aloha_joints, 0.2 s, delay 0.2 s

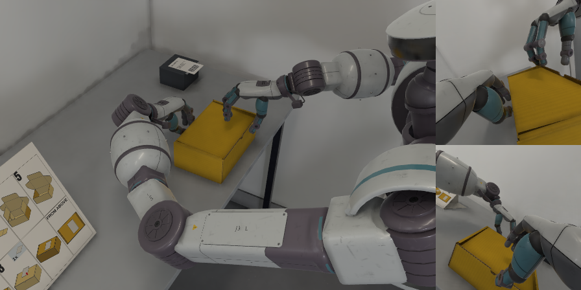R joints 14 70 -6 135 29 -44 50, 587 -301 951, 34 16 -93, 92 15 36, 62, tips 22 1 153, 30 84 155, 5 83 154. L joints 84 7 -65 62 -76 59 131, 744 -254 881, -22 -34 -91, -9 94 -33, 15, tips 20 -54 150, 30 -89 155, 6 -90 155. Torso joints 471. Base. Camera 156 753 1810, 32 -69 -65, -89 -45 4
[1.458, 0.118, -1.134, 1.076, -1.329, 1.031, 2.293, 0.13, 0.020, -0.054, 0.150, 0.030, -0.089, 0.155, 0.006, -0.090, 0.155, 0.246, 1.215, -0.100, 2.363, 0.502, -0.773, 0.871, 0.52, 0.022, 0.001, 0.153, 0.030, 0.084, 0.155, 0.005, 0.083, 0.154, 0.471, 0.000, 0.000, 0.000]

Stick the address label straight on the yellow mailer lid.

[1.457, 0.118, -1.133, 1.076, -1.329, 1.031, 2.293, 0.13, 0.020, -0.054, 0.150, 0.029, -0.090, 0.155, 0.006, -0.089, 0.155, 0.333, 1.348, -0.162, 2.350, 0.537, -0.723, 0.699, 0.39, 0.021, 0.019, 0.154, 0.030, 0.084, 0.155, 0.005, 0.083, 0.155, 0.471, 0.000, 0.000, 0.000]
